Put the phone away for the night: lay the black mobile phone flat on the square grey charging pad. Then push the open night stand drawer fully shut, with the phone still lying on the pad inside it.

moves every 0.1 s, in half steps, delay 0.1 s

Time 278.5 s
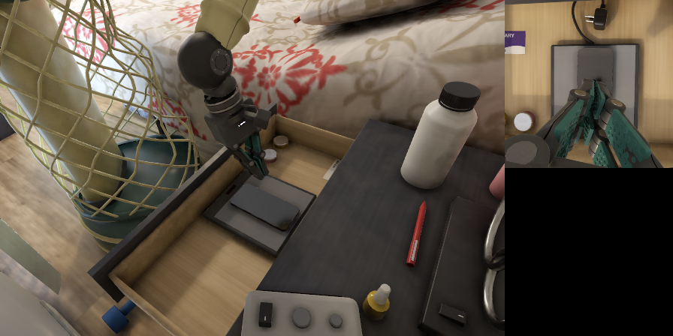C544 R496606359529595493424519438000e525475444

R416488551523528494500
R409496555522528495500
R408498558522528495500
R408502558521528493500
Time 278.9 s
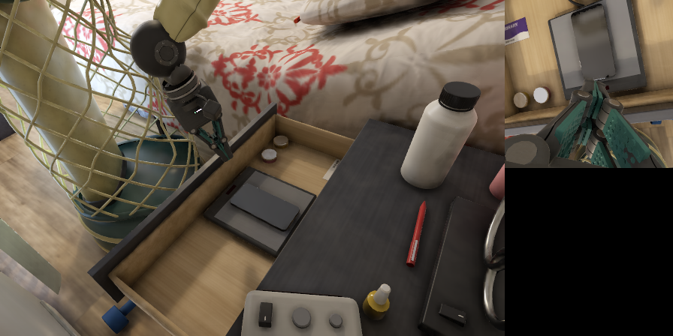C544 R478604371533594501414531460000e527472434

R412514552521526493500
R433540539520524496500
R459564524518522496500
R486570509514516498500
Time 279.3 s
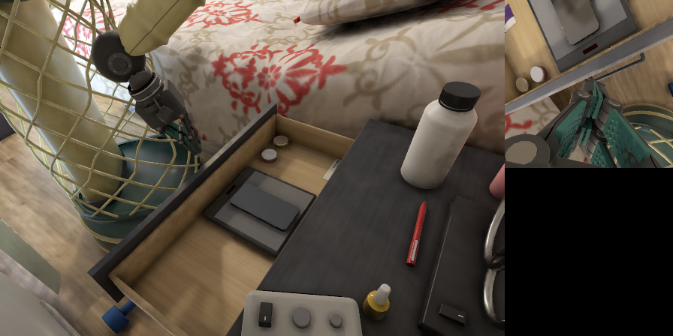C544 R462610381538592507410539483000e526483421

R507560496508510499500
R519534487504504499500
R526512483
R539500472498500501500
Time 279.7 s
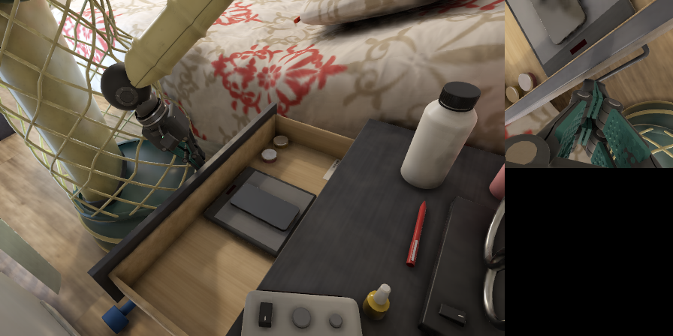C544 R463620379540591510409541491000e524492412

R555500463496502499500
R574500450493502498500
R588500441492502496500
R594500440491500497500
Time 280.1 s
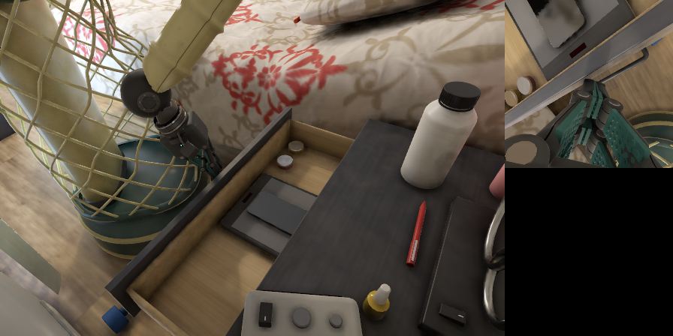C544 R476621371540591507409541491000e526485411

R596498439491500497500
R598498438490502495500
R595500437490502495500
R592498440491502497500
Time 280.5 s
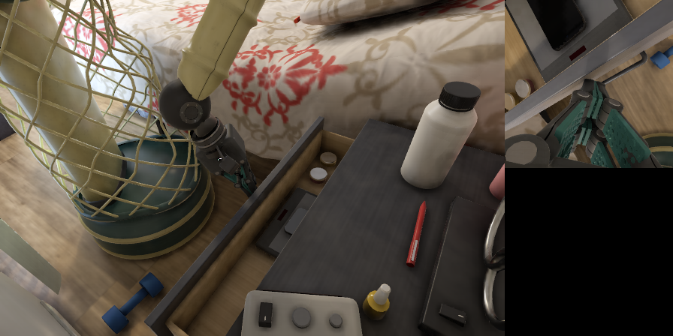C544 R496621357542591501410542490000e527476409

R587498444491502497500
R575498452491500497500
R561498461492500496500
R545498470
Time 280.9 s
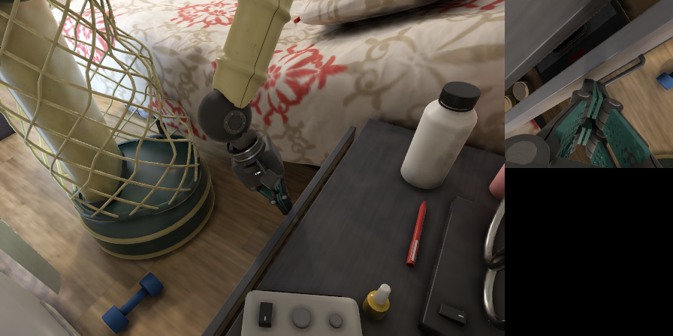C544 R513622346542591495410542488000e527472407

R531496479497500497500
R521496487
R514496491
R511498494497500499500
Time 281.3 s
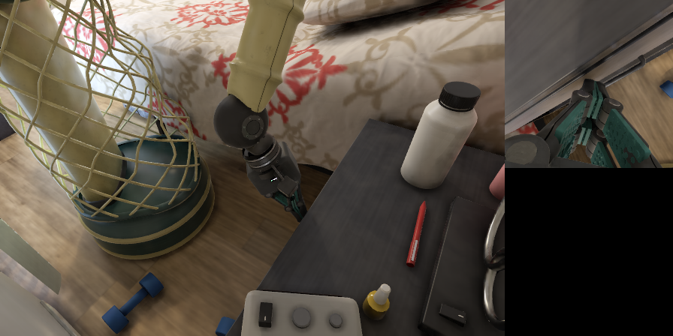C544 R519622342543590494410542488000e527471405

R511498494
hold
hold
R495494504
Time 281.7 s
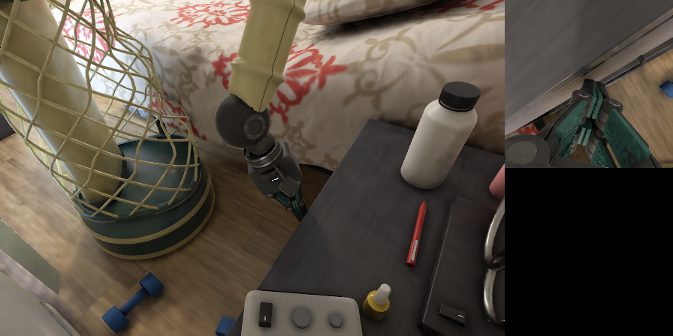C544 R519621342543590494410542488000e527471405

R479490513499500496527
R457482529
R441474538498500501540
R437468540498498501540
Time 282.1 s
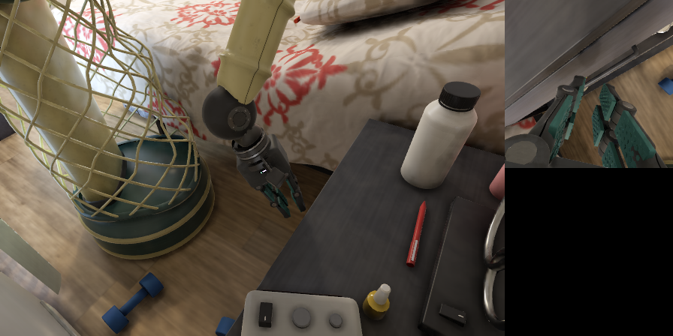C544 R513619346544590493410543488035e528470408

R443468538500498500540
R452472533500500500540
R461476528500500500534
R473482520
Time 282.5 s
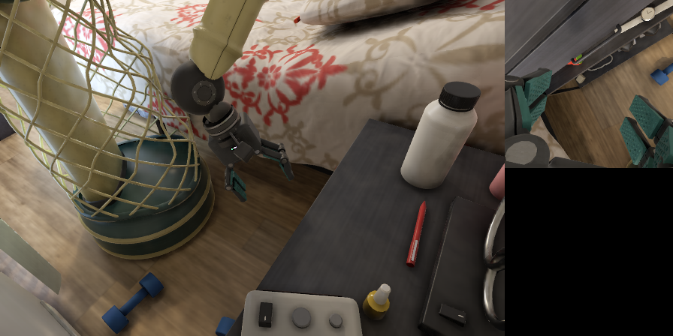C544 R501612354544590493410543487097e528468414

R481490513
R491496505
R496498501
hold
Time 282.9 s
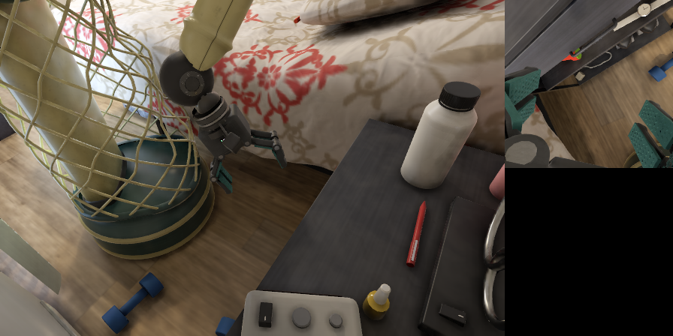C544 R498610356544590493410543487112e528467416

hold
hold
hold
hold
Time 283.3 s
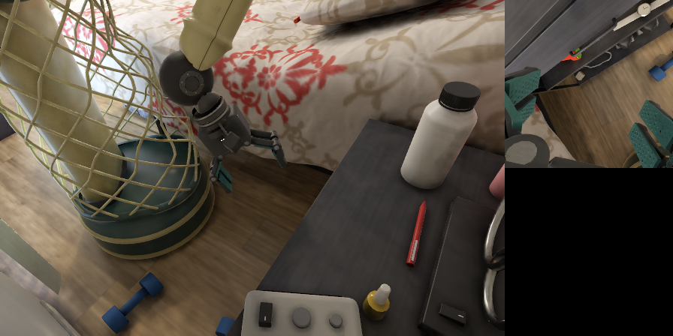C544 R497610356544590493410543487112e528467415

hold
hold
hold
hold
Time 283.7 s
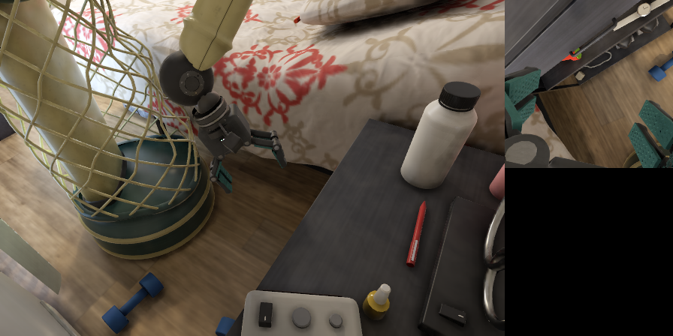C544 R497610356544590493410543487112e528467415

hold
hold
hold
hold
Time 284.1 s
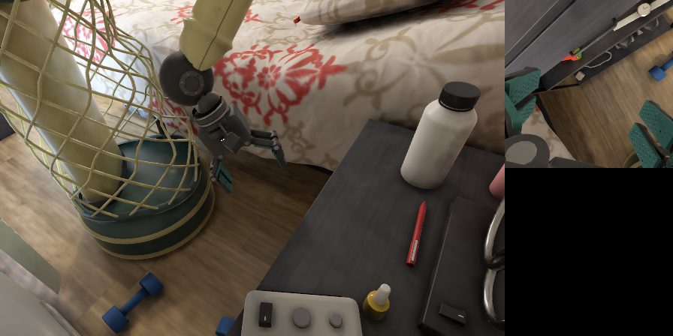C544 R497610356544590493410543487112e528467415

hold
hold
hold
hold
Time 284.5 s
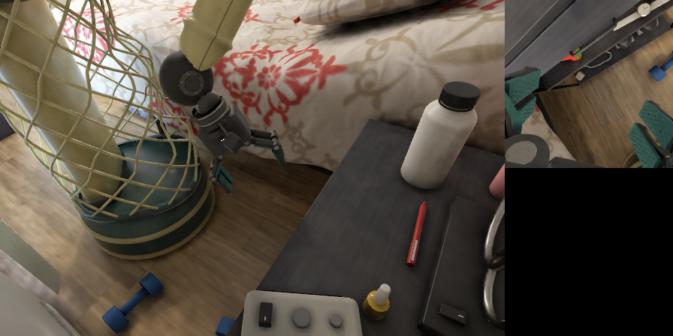C544 R497610356544590493410543487112e528467415

done
